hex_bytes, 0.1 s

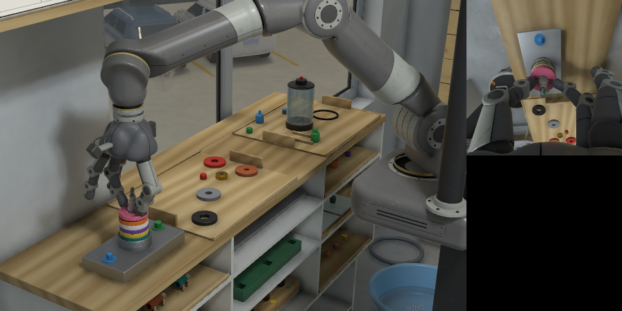R -197 687 1372, -1 100 1, -75 -1 66, 32, tips 0 -28 176, 30 95 176, 0 27 178, -30 96 176. Base. Camera 812, 0 39 92, 100 -1 0

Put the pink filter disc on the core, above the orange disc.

800800800800800800E418007AD81380087B7B380086D8198008667C6800800800
